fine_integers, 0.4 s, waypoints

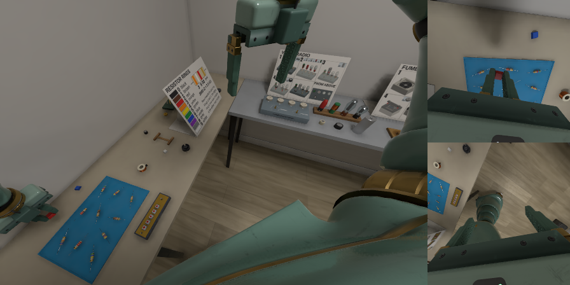R 341 -230 463, 0 0 -100, 0 -100 0, 110. L 452 408 104, 10 8 -99, 61 -80 0, 17. Base. Camera 123 -32 607, 58 -26 -77, -41 -91 0
34123,-22997,46254,31408,13,-56,11000,45153,40815,10411,-29326,-9910,-1847,1719,0,0,0

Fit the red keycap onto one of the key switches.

34125,-23003,46239,31410,17,-50,11000,40773,30088,9734,-31209,-1683,-1836,1373,-2,7,1
